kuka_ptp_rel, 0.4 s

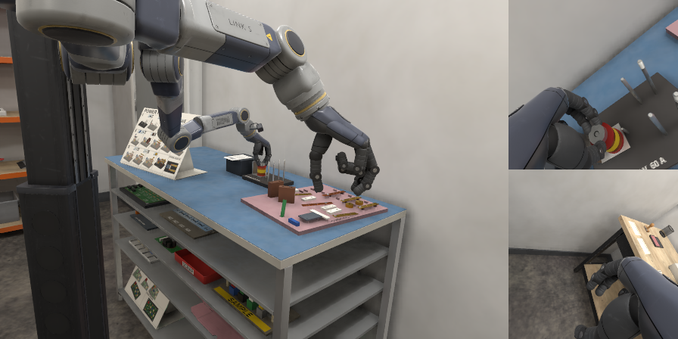R joints 65 97 -94 113 64 -60 58, 491 -240 257, 1 0 -100, 100 0 1, 49, tips 15 14 125, 24 79 126, 6 78 125, -10 40 66, -21 40 60. L joints 89 41 -47 68 34 -61 -7, 380 663 78, 0 1 -100, -78 -63 -1, 17, tips 16 -33 123, 24 -67 125, 6 -64 124, -10 -40 63, -21 -39 57. Torso joints 701. Base. Camera 343 -817 428, 1 97 -25, 100 0 4

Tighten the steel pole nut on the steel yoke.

R: PTP_REL {A1 0.05, A2 0.01, A3 0.01, A4 0.06, A5 -0.01, A6 0.01, A7 0.02}
R: GRIP(49.2)
L: PTP_REL {A1 -4.64, A2 12.23, A3 2.95, A4 -23.38, A5 31.69, A6 -10.74, A7 -54.82}
L: GRIP(2.5)
L: SET_thumb({thumb_x -0.3, thumb_y 2.3, thumb_z 1.5})
L: SET_index({index_x -0.4, index_y -0.1, index_z 0.6})
L: SET_middle({middle_x 0.3, middle_y -0.8, middle_z 0.8})
L: SET_ring({ring_x 0.1, ring_y 0.0, ring_z -3.8})
L: SET_little({little_x -0.4, little_y -0.8, little_z -3.3})
SET_base({forward 0.1, left 0.0, turn_left -0.05})
